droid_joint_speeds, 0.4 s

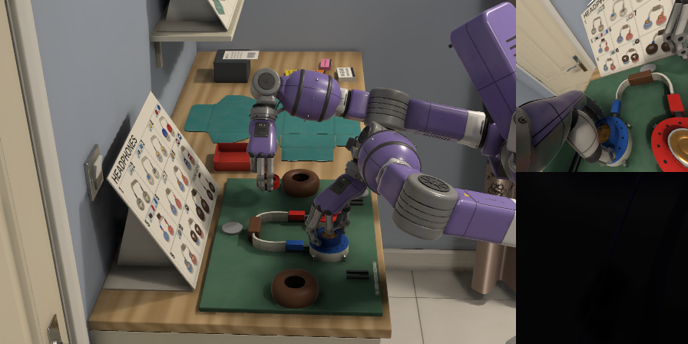R joints 129 9 -55 12 96 -98 -78, 660 -120 86, 0 4 -100, 5 100 4, 47, tips 15 14 124, 24 77 126, 6 76 125, -10 43 56. L joints 143 23 -98 109 75 -103 117, 518 62 59, 3 2 -100, -80 -60 -4, 54, tips 15 -12 124, 24 -81 125, 6 -81 126, -10 -40 66. Torso joints 357. Base. Camera 537 1467 988, 8 -87 -48, -100 -8 -3

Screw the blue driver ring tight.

[0.00, -0.01, 0.00, -0.02, 0.00, 0.00, -0.01, 0.67, 0.000, 0.000, 0.000, 0.000, 0.000, 0.000, 0.000, 0.000, 0.000, 0.000, 0.000, 0.000, -0.01, 0.00, -0.01, 0.00, -0.01, 0.01, 0.00, 0.66, 0.003, -0.042, -0.005, -0.002, 0.021, -0.002, 0.000, 0.022, -0.005, 0.000, 0.000, -0.007, 0.000, 0.000, 0.000, 0.000]
